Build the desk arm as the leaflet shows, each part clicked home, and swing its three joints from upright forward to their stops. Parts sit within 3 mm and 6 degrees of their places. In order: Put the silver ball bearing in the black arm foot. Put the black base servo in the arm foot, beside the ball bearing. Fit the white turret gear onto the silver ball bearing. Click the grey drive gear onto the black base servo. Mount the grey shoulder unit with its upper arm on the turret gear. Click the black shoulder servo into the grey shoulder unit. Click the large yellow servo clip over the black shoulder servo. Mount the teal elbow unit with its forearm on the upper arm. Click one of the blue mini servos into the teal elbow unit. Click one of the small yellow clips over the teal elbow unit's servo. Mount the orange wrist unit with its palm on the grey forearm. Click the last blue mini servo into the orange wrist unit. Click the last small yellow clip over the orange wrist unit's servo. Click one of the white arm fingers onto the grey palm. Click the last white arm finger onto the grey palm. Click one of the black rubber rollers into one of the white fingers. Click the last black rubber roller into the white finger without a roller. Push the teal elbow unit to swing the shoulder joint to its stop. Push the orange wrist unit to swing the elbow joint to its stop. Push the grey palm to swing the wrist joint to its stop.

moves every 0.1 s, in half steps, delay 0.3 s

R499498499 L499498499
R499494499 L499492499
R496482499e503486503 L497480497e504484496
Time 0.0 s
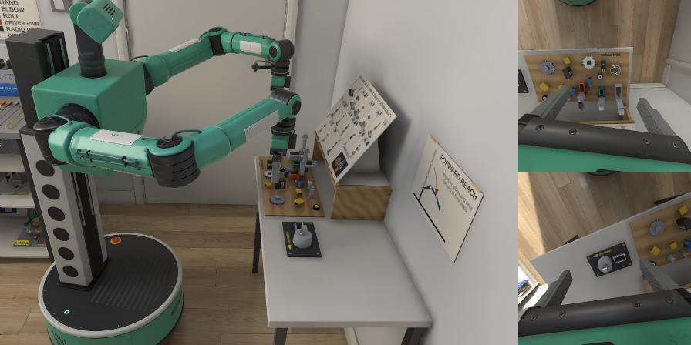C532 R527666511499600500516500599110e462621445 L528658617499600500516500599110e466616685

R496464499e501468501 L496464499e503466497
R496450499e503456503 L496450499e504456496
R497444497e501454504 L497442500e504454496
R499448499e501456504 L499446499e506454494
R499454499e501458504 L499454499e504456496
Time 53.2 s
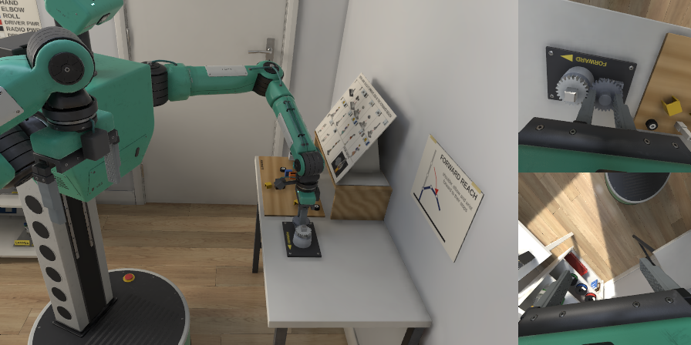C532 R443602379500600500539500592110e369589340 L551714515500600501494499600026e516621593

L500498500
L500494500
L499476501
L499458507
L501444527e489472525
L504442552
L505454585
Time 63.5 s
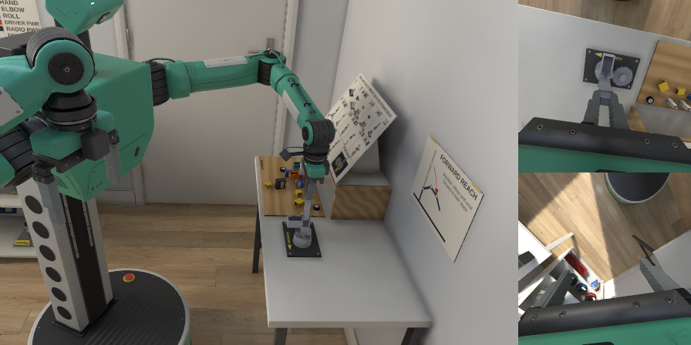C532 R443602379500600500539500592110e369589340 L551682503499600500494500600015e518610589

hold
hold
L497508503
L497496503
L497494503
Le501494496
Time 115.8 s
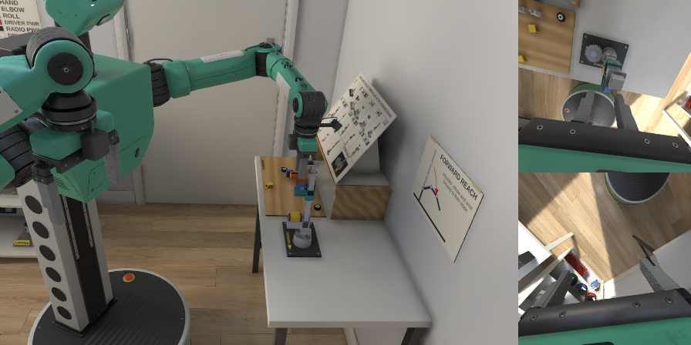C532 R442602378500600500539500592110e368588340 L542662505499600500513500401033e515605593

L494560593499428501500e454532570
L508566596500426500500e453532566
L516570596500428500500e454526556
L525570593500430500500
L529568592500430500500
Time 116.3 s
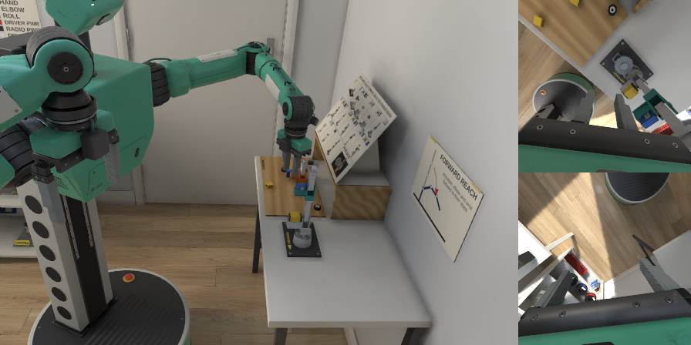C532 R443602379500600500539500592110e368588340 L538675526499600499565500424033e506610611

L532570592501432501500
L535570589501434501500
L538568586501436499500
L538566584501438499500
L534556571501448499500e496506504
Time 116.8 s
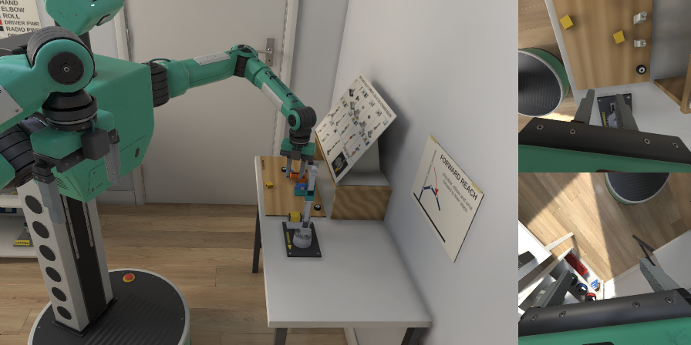C532 R443602379500600500539500592110e368588340 L546694551498600499598501479033e494617624

L525546554501460499500
L515538530500476497500
L506536514
L501520504500498500500
hold
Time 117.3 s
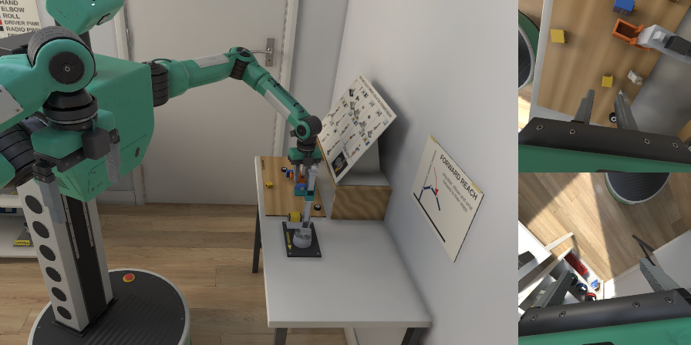C532 R443602379500600500539500592110e368588340 L555710569499600500596501527033e491620627

hold
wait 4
L499496499
hold
hold
L497498500
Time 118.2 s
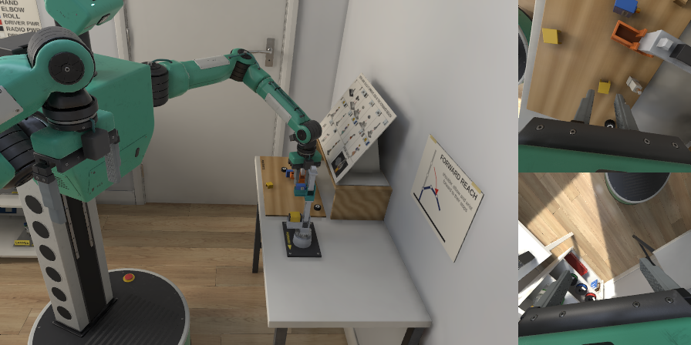C532 R443602379500600500539500592110e368588340 L556714570499600500596501529033e492621626

L497500500
L497514500
L496528501
L496542501
L497548500
L499538501
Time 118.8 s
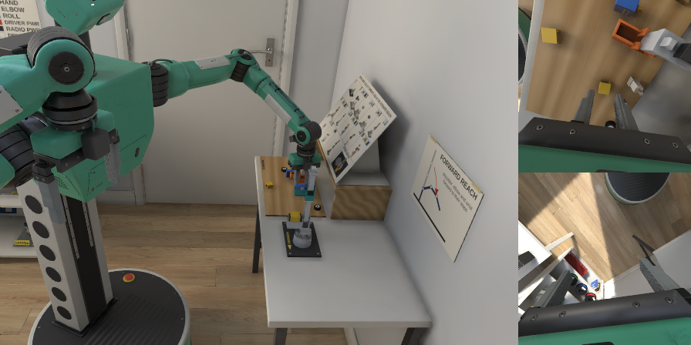C532 R443602379500600500539500592110e368588340 L556716570499600500596501529033e492622626

L499524501500500497500
L497510500
L497502500
hold
hold
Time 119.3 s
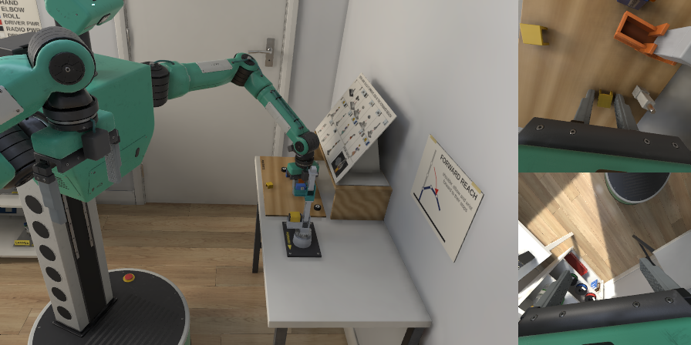C532 R443602379500600500539500592110e368588340 L555726570500600500596500529033e494625623

L500498500500500500467
hold
L500498500
hold
hold
hold
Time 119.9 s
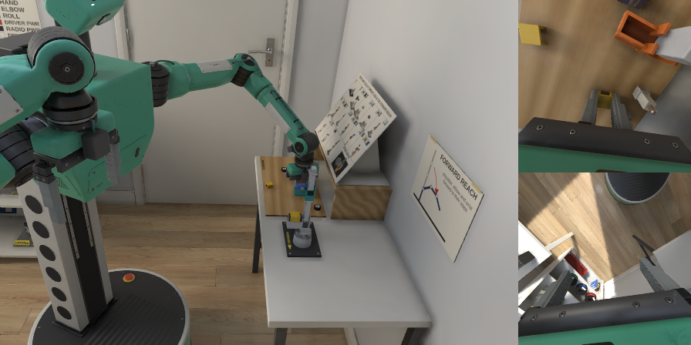C532 R443602379500600500539500592110e368588340 L556726570500600500596500529020e494625623

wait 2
L499478501
L497458500
L494444494500498500500
L490438487500494500500e490482510
L482434473501486499500e494476508
L472434457501478499500
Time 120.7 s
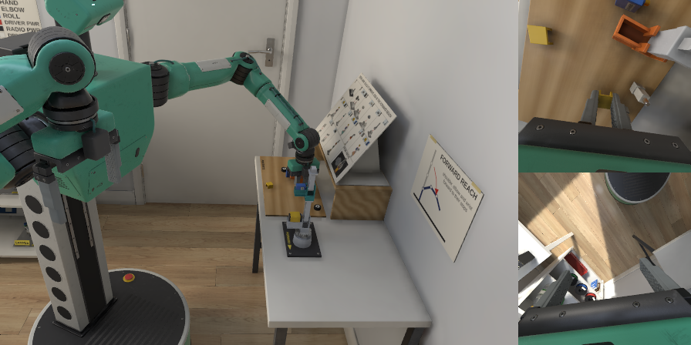C532 R443602379500600500539500592110e368588340 L555721570500600500596500529020e493624625

L465426445501470499500
L461416435501464499500
L461414429501462496500
L464416423501460496500
L468418419501456499500
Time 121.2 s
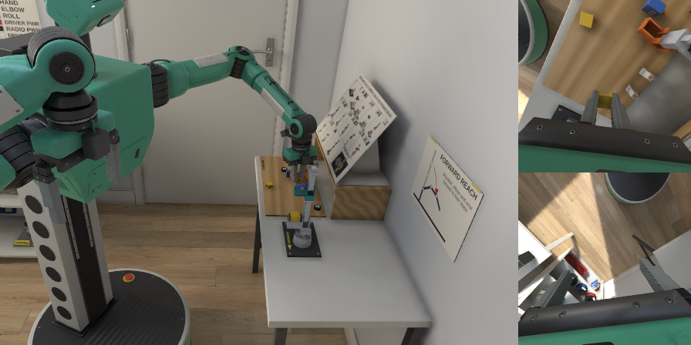C532 R443602379500600500539500592110e369588340 L549702559502600501588498547020e491619627

L474420414503452500500
L478424409504450499500e558470437
L482428405504446496500e563464424
L491436400506444497500e566464413
L501446398504442499500e564468403
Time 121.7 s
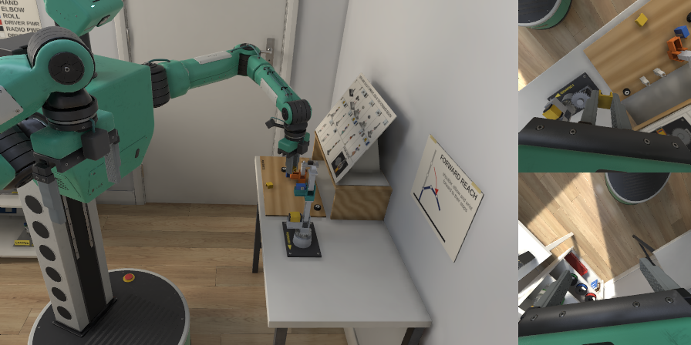C532 R443602379500600500539500592110e369588340 L541680538503600505562494578020e497614621

L512458398504442499500e560474396
L518470407504444499500e550478400
L519484428504456499500
L514494452503470500500
L507510476500484500500
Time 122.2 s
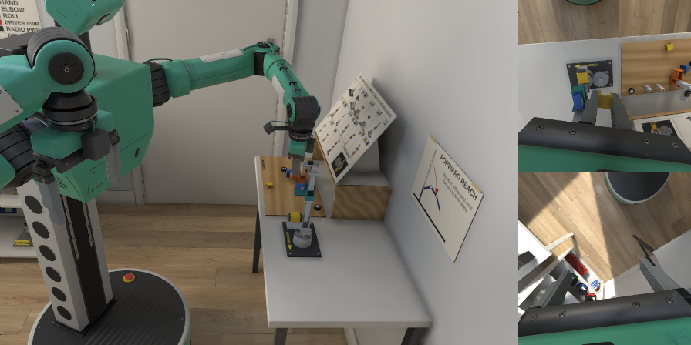C532 R443602379500600500539500592110e369588340 L541666511501599512515488598020e514605597

L503522492
L500518500
L500506503
hold
hold
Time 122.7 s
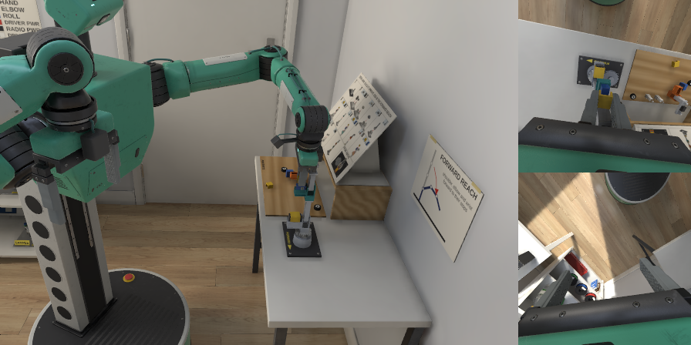C532 R442602379500600500539500592110e368588340 L543668502498599514495486599020e519605584

hold
hold
hold
L499498504
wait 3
L500502500501498499500
L500506500
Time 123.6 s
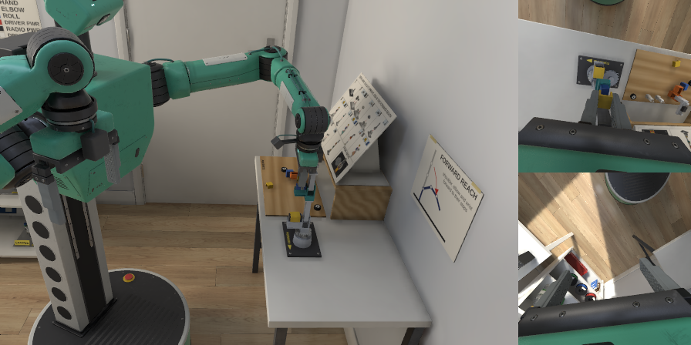C532 R443602379500600500539500592110e368588340 L544668502498599514495486599020e519605584

L499508501
hold
L499502507
L499502510
hold
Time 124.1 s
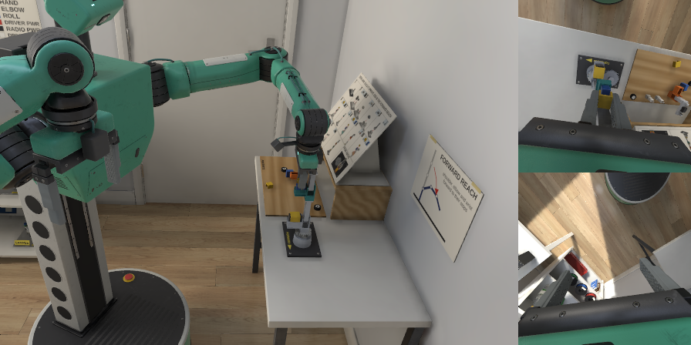C532 R443602379500600500539500592110e368588340 L544670502499599515494485599020e520606583

L499502507
L497504506500500500500
L499506504496500501500
L499508504484500498500
L497506503476500498500
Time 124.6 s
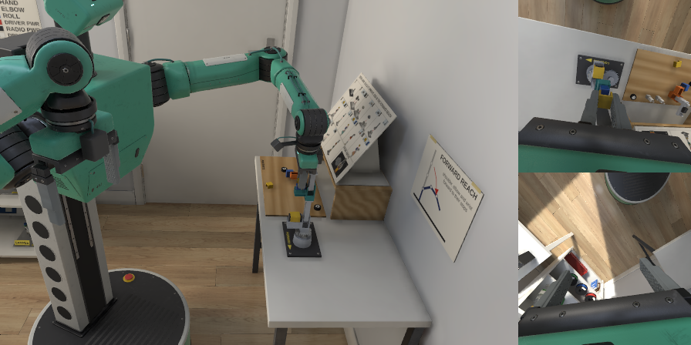C532 R442602378500600500539500592110e368588340 L544670503499599514494486599020e519606584

L497502503482500498500
hold
hold
hold
hold
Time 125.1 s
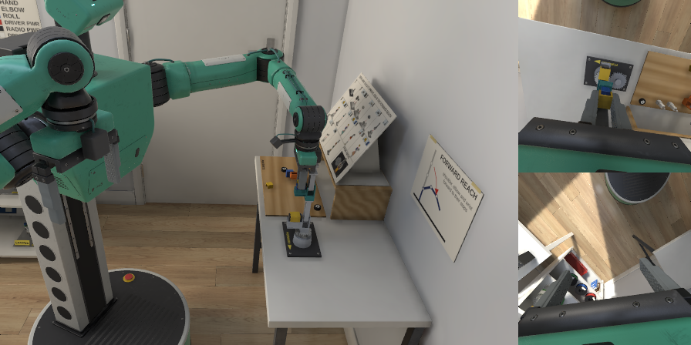C532 R442602379500600500539500592110e368588340 L544671503500600501494499600020e517609591

hold
L497500503
hold
L499500504
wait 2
L499506504
L499512501
L499516501
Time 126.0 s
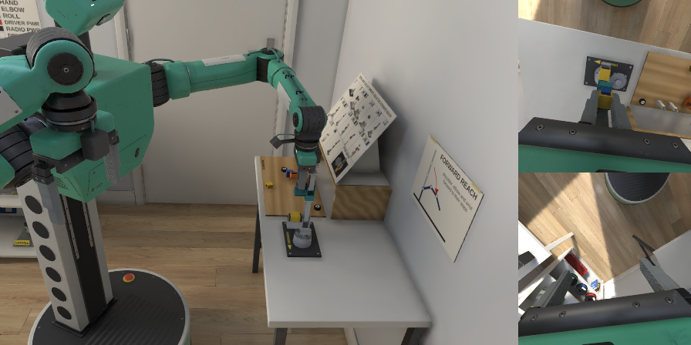C532 R443602378500600500539500592110e368588340 L544672503500600501494499600020e517609591

L497518503
L497522503e501506499
L499524504e503506494
L496524504e501508499
L496522504e501510499
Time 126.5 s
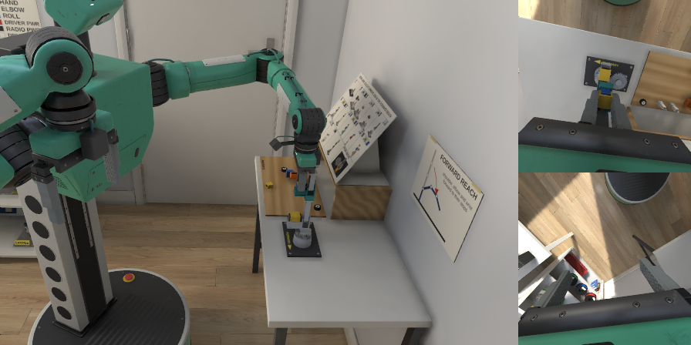C532 R442602379500600500539500592110e368588340 L544673502500600501494499600020e517610591

L496510504e500500500
L497498503500500503500
L497494503
hold
hold
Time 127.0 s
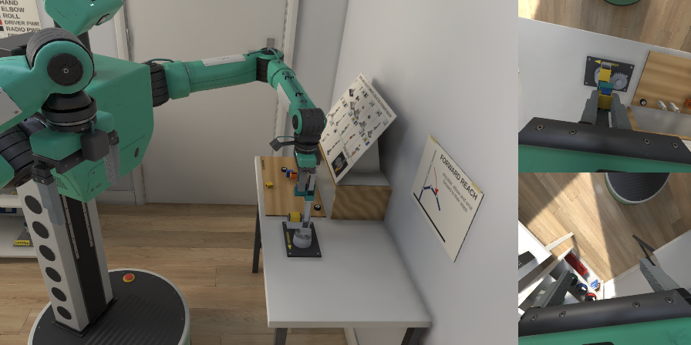C532 R443602378500600500539500592110e369588340 L544673502500600501494499600020e517609591

hold
L497498503500500500513
L497500503
hold
hold
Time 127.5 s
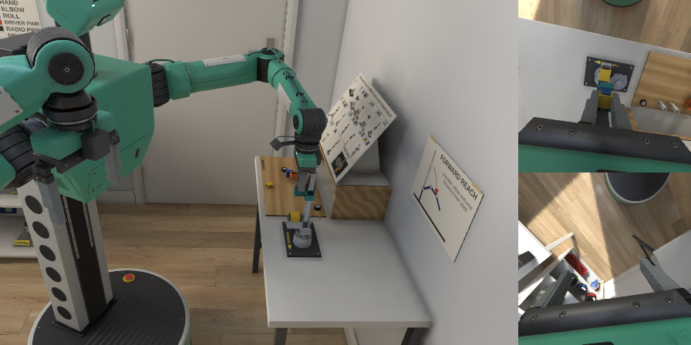C532 R443602379500600500539500592110e368588340 L544673502499600501494499600020e517609591

hold
hold
hold
hold
hold
hold
